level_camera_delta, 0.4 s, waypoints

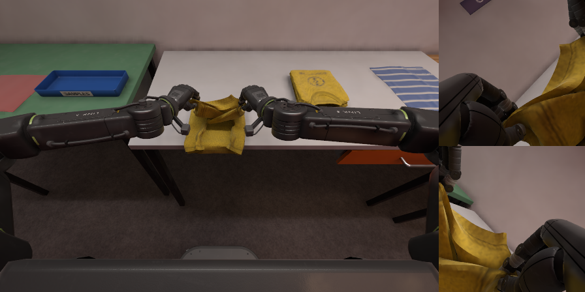R 73 370 428, -21 83 52, -32 -56 77, 0, tips 11 31 105, 18 40 105, 3 42 105, -11 39 102, -23 40 92. L -81 371 434, 23 82 52, -33 57 -75, 0, tips 15 -37 102, 19 -52 105, 4 -47 105, -11 -44 103, -24 -46 92. Base. Head 0 54. Camera 1309, 0 81 58, 100 0 0

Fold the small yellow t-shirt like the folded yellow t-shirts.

R500501502498500499501t504523490i498487494m501493496r500500500l501500500 L500501502500500500501t499488495i499512496m500505498r500500500 B462500500
